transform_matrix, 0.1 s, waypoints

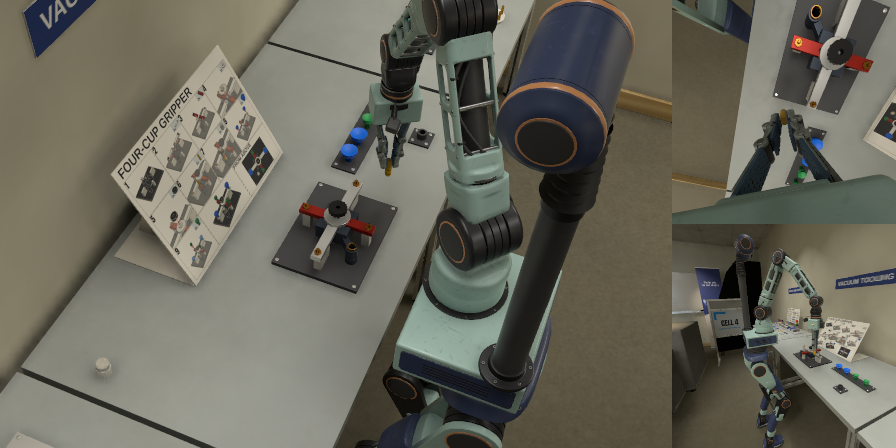R 279 -301 150, 0 -1 -100, 85 52 -1, 12. Base. Camera -70 937 1424, 23 -61 -76, -92 -39 4
matrix: -0.523 0.853 -0.002 0.279 0.852 0.523 -0.011 -0.301 -0.008 -0.007 -1.000 0.150; gripper: 0.012
base: 0.000 0.000 0.000

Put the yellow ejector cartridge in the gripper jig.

matrix: -0.724 0.689 -0.002 0.280 0.689 0.724 0.001 -0.235 0.002 -0.001 -1.000 0.154; gripper: 0.000
